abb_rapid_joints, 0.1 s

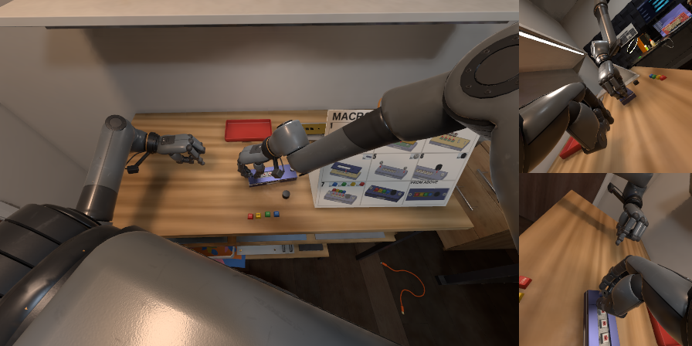R joints 111 11 -132 92 54 11 55, 448 189 42, 0 0 -100, -4 100 0, 14, tips 17 32 123, 25 63 125, 6 62 125, -14 42 57. L joints -13 31 29 106 102 -87 -71, 420 359 66, 25 -47 -85, -40 75 -53, 0, tips 23 -44 81, 23 -47 124, 6 -44 75, -13 -41 67. Torso joints 633. Head 22 56. Camera 116 27 595, 52 21 -83, 37 -93 0
T_ROB_R: MoveAbsJ [111.4,10.6,-131.7,91.9,54.2,10.6,54.6], vmax, fine, tool0;
T_ROB_R: g_MoveTo 14.1;
T_ROB_R: Set_thumb [16.8,31.9,123.4];
T_ROB_R: Set_index [25.0,63.2,125.0];
T_ROB_R: Set_middle [5.6,61.9,124.9];
T_ROB_R: Set_ring [-13.5,42.5,56.5];
T_ROB_L: MoveAbsJ [-13.4,30.8,28.7,106.5,102.2,-87.4,-71.3], vmax, fine, tool0;
T_ROB_L: g_MoveTo 0.0;
T_ROB_L: Set_thumb [23.2,-44.1,80.6];
T_ROB_L: Set_index [23.5,-46.9,123.7];
T_ROB_L: Set_middle [5.6,-44.0,74.6];
T_ROB_L: Set_ring [-13.1,-40.6,66.9];
Set_torso [632.7];
Set_head [21.9,56.0];

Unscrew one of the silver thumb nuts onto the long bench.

T_ROB_R: MoveAbsJ [108.3,13.5,-127.5,94.2,54.6,3.4,54.1], vmax, fine, tool0;
T_ROB_R: g_MoveTo 14.3;
T_ROB_R: Set_thumb [16.9,32.2,123.4];
T_ROB_R: Set_index [24.7,62.8,125.0];
T_ROB_R: Set_middle [5.6,62.5,124.9];
T_ROB_R: Set_ring [-13.5,42.0,57.5];
T_ROB_L: MoveAbsJ [-13.5,30.8,28.7,106.6,102.2,-87.3,-71.2], vmax, fine, tool0;
T_ROB_L: Set_thumb [23.4,-43.8,80.6];
T_ROB_L: Set_index [23.7,-46.3,123.5];
T_ROB_L: Set_middle [5.6,-43.6,75.2];
T_ROB_L: Set_ring [-13.2,-40.6,66.8];
